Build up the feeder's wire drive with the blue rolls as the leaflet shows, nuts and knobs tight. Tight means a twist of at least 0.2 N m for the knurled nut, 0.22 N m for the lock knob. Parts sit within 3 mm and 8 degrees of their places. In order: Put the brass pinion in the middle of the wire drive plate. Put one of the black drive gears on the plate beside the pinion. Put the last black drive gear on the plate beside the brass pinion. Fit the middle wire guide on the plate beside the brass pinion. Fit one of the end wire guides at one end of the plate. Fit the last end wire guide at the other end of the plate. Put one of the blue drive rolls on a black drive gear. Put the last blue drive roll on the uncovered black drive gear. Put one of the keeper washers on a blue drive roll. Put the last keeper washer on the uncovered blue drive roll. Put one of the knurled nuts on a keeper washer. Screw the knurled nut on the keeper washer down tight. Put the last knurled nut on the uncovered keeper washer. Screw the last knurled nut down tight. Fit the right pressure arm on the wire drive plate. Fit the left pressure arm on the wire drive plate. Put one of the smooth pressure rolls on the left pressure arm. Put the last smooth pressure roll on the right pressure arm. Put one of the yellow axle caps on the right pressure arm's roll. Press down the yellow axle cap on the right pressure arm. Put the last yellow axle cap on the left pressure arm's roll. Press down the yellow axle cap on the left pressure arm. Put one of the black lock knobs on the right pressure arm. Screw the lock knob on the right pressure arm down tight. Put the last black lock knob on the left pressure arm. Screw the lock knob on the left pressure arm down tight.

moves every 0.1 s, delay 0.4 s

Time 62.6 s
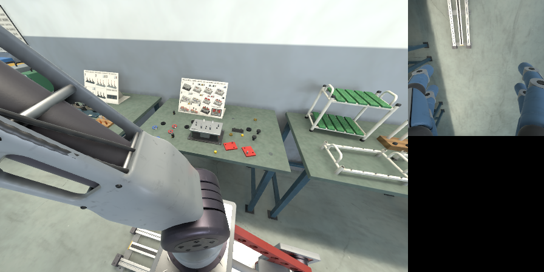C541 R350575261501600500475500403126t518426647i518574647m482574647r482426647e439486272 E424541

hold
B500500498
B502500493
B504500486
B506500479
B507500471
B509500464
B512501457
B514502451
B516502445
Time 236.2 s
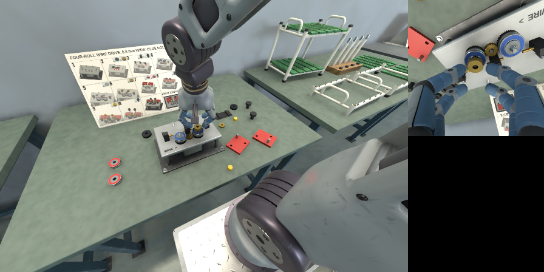C549 R494579336497596528401500489029t518477647i518523647m482523646r482478647e545469255 E476548

R498502497500457499500
R498503496500456499500
R498504496500458499500
R499505496501462500500
R499505498500471500500
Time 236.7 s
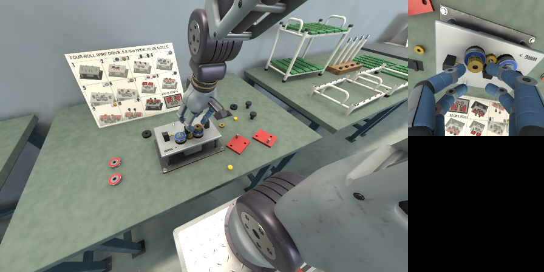C549 R492579335479596519431500427029t518477647i518523647m482523646r482478647e544469252 E476548

R500503498500484500500
hold
hold
hold
Rt500503500i500497500m500497500r500503500
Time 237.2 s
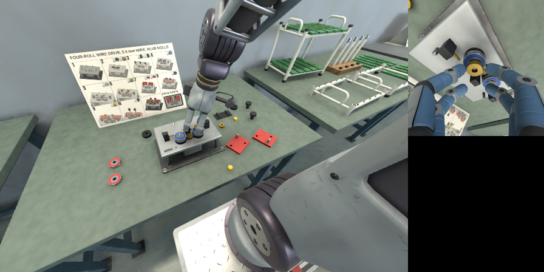C549 R491580333472596503491500400029t518477647i518523647m482523646r482478647e539469258 E476548

Rt500505500i500495500m500495500r500505500
Rt500505500r500505500
Rt500501500i500499500m500499500r500501500
R500500500500501500500t500507497i500491497m500491497r500509496
R500500500500503500500t500514494i500481492m500482492r500519492
R500500500500510500500t500520491i500474488m500475488r500525488
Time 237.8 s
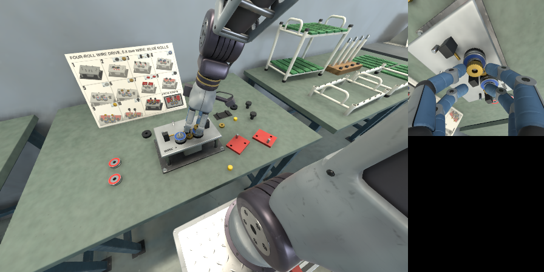C549 R491581333472596501495500400025t518479647i518521647m482521646r482480647e539468259 E476548

R500500501500518500500i500474488
R501499502500529500500t500521492m500486494r500514494
R501499504500539501500t500519493i500477490m500489496r500511495
R501499504500543501500t500518493i500478491m500490496r500510496
R502500504500543501500t500515494i500481492m500492496r500508496
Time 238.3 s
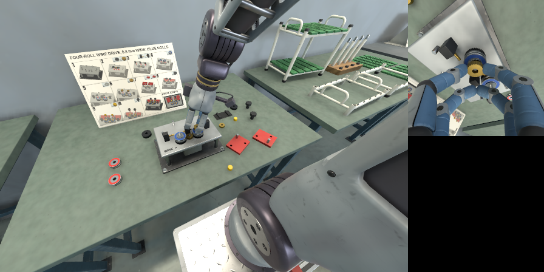C549 R491581333472596503490500401019t518481646i518517646m482506641r482495641e539469258 E476548

R502499503500541500500t500512495i500484494m500496498r500504498
R502499503500540500500t500510497i500487496m500499500r500502500
R502500503500540501500t500506498i500493498m500504502r500496502
R503500502500541501500m500504502
R503500502500542501500t500504499i500495499m500505502r500495502
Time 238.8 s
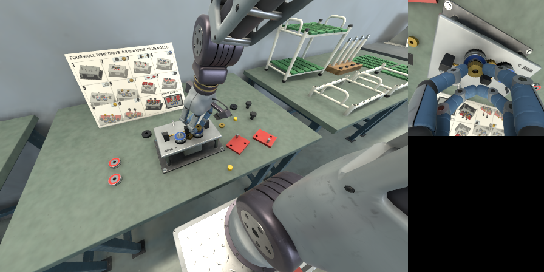C549 R492581335478596517440500420019t518482646i518517646m482506642r482495642e543469253 E476548

R504500501500543500500t500505499i500494498m500503501r500497501
R504500501500545500500t500506498i500492497m500501500r500499500
R504501500499549501500m500499499r500501499
R505501499499554501500t500507498i500491497m500498499r500502499
R505500498500558500500
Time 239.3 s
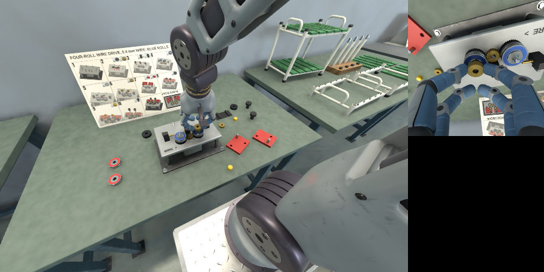C549 R494581336496596528401500485021t518481647i518518646m482510644r482491644e544469255 E476548

R505500497500561500500t500509497i500488496m500496499r500504499
R504501495500562500500
R504501495499563501500t500508497i500490496m500498499r500501499
R503501494499563500500t500507497i500491497m500501500r500499500
R502501494499563500500t500506498i500493498m500503501r500497501
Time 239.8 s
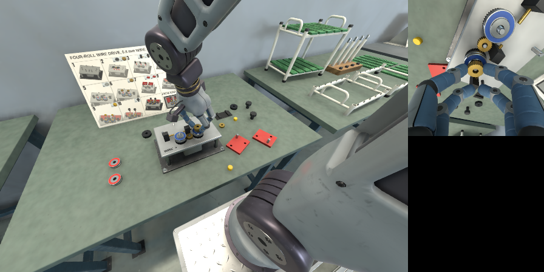C549 R497581336518596521425500566020t518481647i518518646m482510644r482491644e538468264 E476548

R500501493499563500500
R499501494499563501500t500509497i500489496m500499499r500501499
R498501494499564500500i500487495m500496498r500504498
R497501495499564500500t500510496
R496500496499563500500t500511496i500487496m500496499r500504499
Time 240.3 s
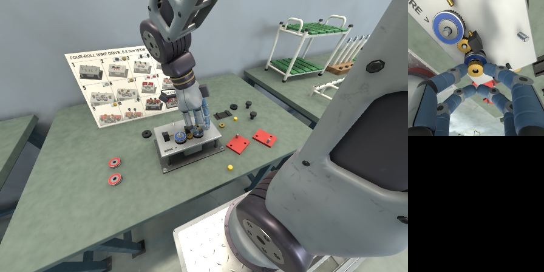C549 R499581332527596494521500598020t519481647i518518646m482509643r482492643e530469274 E476548

R496500497500563501500
R495500498500563501500t500513495i500486495m500496498r500504498
R495500499499563501500t500512496m500497498
R495500501499563501500t500511496i500488496m500498499r500502499
R495500502499563501500i500489496
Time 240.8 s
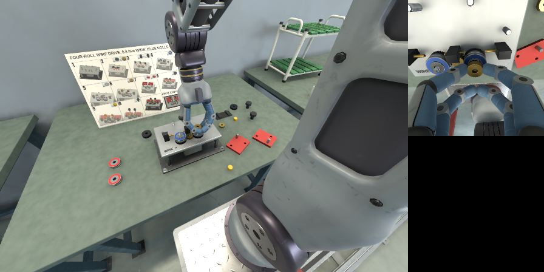C549 R496581330508596473596500527020t519481647i518517646m482507643r482494642e530469277 E476548

R496500502500556501500m500499500r500501500
R497500503500545501500
R498500502500529501500
R499500501499514500500
hold
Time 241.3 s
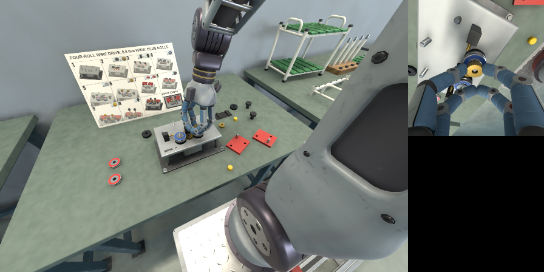C549 R492581330480596481570500428020t519481647i518516646m482507642r482494642e535468269 E476548

R500500499500501500500
R500500499t499510497
hold
Rt500507498i500493498m500499500r500501500
Rt500502499i500498499r500501500
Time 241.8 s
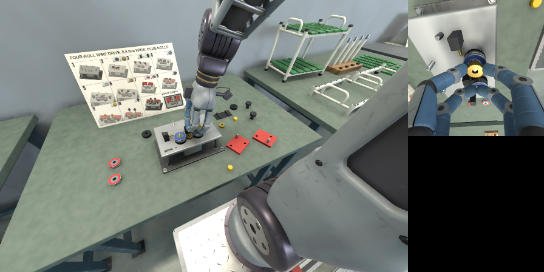C549 R492581331474596491532499405020t519481647i518517646m482508643r482494643e537468264 E476548

Rt501500500i500501500m500501500r500499500
R499500499500499500500
R500500500500498500500t500500499i500501500m500501500r500499500
R500499499500494500500t500499499i500501500m500502500r500498500
R501497499500487500500t500497499i500503500m500504500r500496500
R501495498500474500500t500496500i500503500r500496500
R502495497500461500500
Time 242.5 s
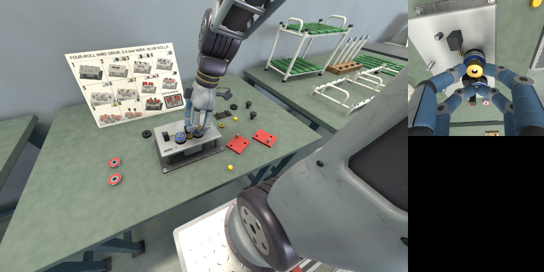C549 R492581331474596491532500405023t519479647i518518646m482508643r482493643e537468264 E476548

R503497496500448500500t499500500i500502500m500507502r500492502
R505498496500440499500t500502500m500508503r500490503
R506499498500437499500t500502500m500508503r500491503
R506499499500437499500m500505502r500494502
R506500501499437500500m500503501
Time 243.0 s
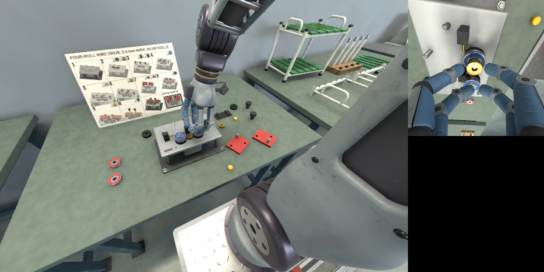C549 R492579330478596483561500421030t519475646i518521646m482512643r482489643e536468267 E476548

R506501502499437499500m500502500
R506500503500436500500r500499500
R505500503500436500500m500501500
R503500505500437500500
R502500506501437499500
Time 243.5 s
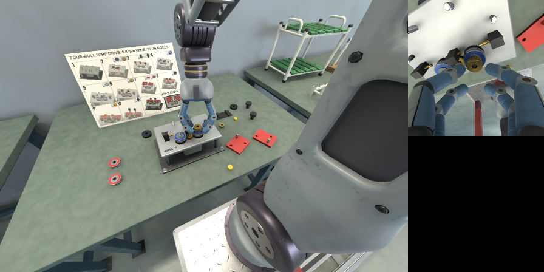C549 R495579329501596473600500504029t519477646i518522646m482521646r482479646e531469275 E476548

R501499506501437500500
R500500506500436500500
R498500506500437500500
R497500505501437499500
R496499505501437500500
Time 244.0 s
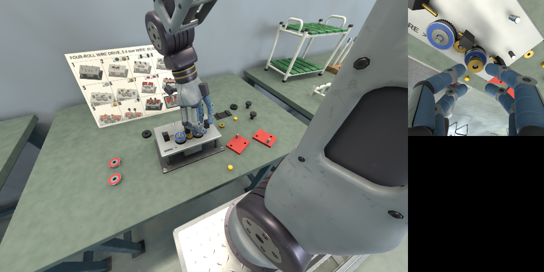C549 R499579331525596488542500591029t519477646i518522646m482523646r482477647e531469273 E476548

R495500504500437500500
R495499503500442500500
R495500501501448499500
R496499500501453499500
R496500499500456500500
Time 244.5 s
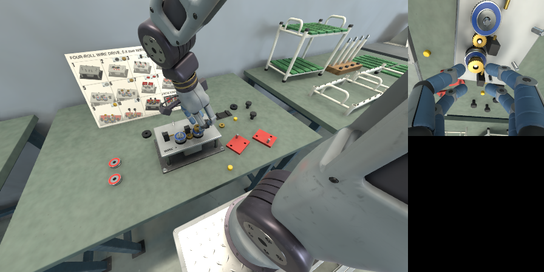C549 R498579336520596520430500571029t519477646i518522646m482523646r482477647e539468263 E476548

R496500500500458500500
R496500499500458500500
R497500498500458499500
R497500498500459499500
R497500498501459500500
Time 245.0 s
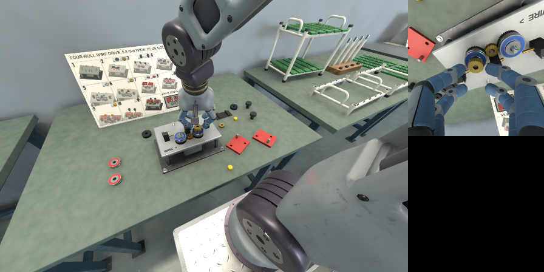C549 R494579336497596528401500490029t519477646i518522646m482523646r482477647e545469254 E476548

R498501497501457500500
R498503496500456500500
R498505496500458499500
R499505496500462499500
R500505497500471500500
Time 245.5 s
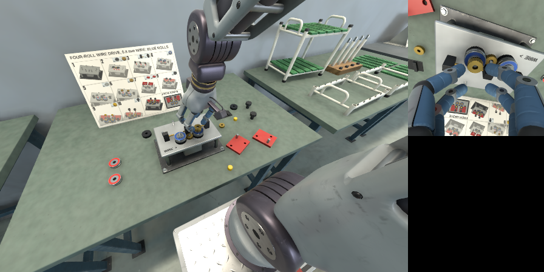C549 R492579335480596519431500427029t519477646i518522646m482523646r482477647e544469252 E476548

R500503498500484500500
hold
hold
hold
Rt500501500m500499500r500501500
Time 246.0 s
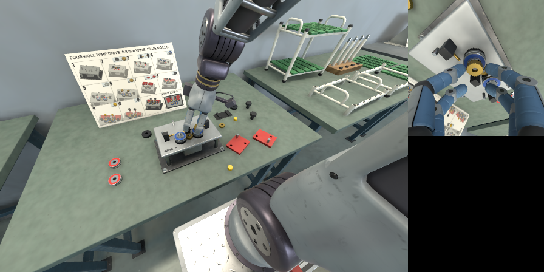C549 R491581333472596502491500400029t519477646i518522646m482523646r482477647e539468258 E476548

R500500501t500505500i500496500m500495500r500505500
hold
Rt500505500m500495500r500505500
R500500500500501500500t500501500i500500501m500499500r500501500
R500500500500503500500t500510496i500487495m500487495r500513495
R500500500500510500500t500519491i500474488m500475488r500525488
R500500501500518500500t500521490i500472486m500474486r500526486
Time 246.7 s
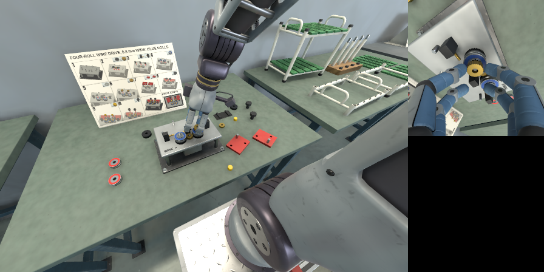C549 R491581333472596501495500400025t519479647i518521646m482520647r482480647e539468259 E476548

R501500502500529500500t500519492i500475489m500486493r500514493
R501500503500539501500t500516493i500479491m500490495r500510495
R501499504500543501500m500491496r500509496
R502500504500543501500t500515494i500481492m500492496r500508496
R502500504500541500500m500492497r500508497
